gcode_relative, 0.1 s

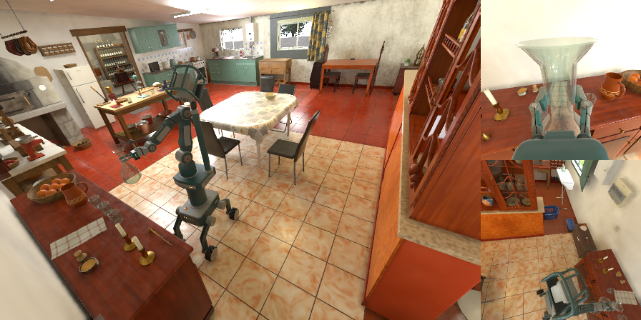R 416 -142 341, 94 -34 0, -34 -94 1, 37. Base. Camera 1066 1087 1000, -73 -39 -56, -41 91 -10

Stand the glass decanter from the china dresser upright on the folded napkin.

G91 G1 X0.0 Y-1.0 Z-0.1 A0.0 B0.0 C0.0 S27.6
M100 (base) 21.0 -18.4 0.0
